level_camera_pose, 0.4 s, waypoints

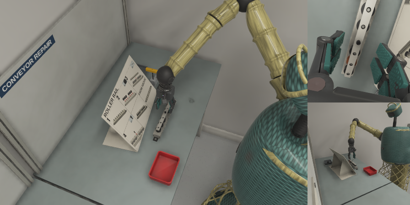R 35 1151 892, 0 100 0, -93 0 37, 60. Base. Camera 2128, -2 78 62, 100 2 0
R509788473500600500407500537060 B500500500

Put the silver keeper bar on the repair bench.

R509798473501600499408501538032
